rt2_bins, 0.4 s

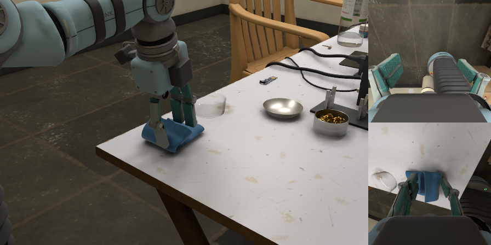R 388 -390 42, 24 3 -97, -96 -12 -24, 54. L 552 212 250, 0 0 -100, 0 -100 0, 120. Camera -106 -857 395, 66 59 -45, 67 -74 0

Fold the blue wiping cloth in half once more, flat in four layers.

0 132 128 123 116 172 125 135 128 128 128 128 128 128 0
